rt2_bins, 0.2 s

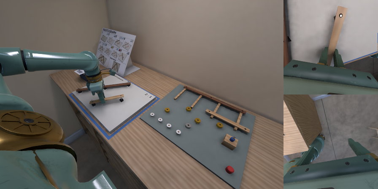R 380 -469 1098, 0 0 -100, 0 -100 0, 110. L 354 526 897, 4 -9 -100, -56 -83 5, 19. Base. Camera 159 59 1310, 56 53 -63, 69 -73 0

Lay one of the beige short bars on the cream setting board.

0 128 128 128 128 128 128 0 128 128 127 130 133 128 255 128 128 128
